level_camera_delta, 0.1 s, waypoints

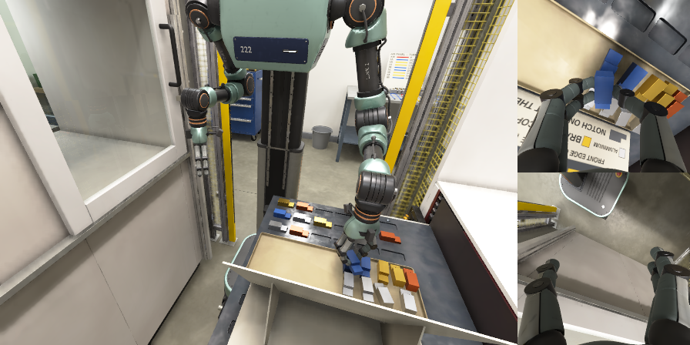R -205 428 793, 0 100 0, 22 0 -98, 126, tips 0 -75 146, 12 74 147, -12 74 147. L 273 538 456, 0 100 0, 99 0 16, 20, tips 0 18 145, 12 -18 147, -12 -18 146. Base. Camera 620, 1 51 86, 100 -2 0

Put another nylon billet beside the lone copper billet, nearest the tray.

R500500500500500500500t500500500i500500500m500500500 L634500559500395500486t500483493i500514495m500513495 B500500500
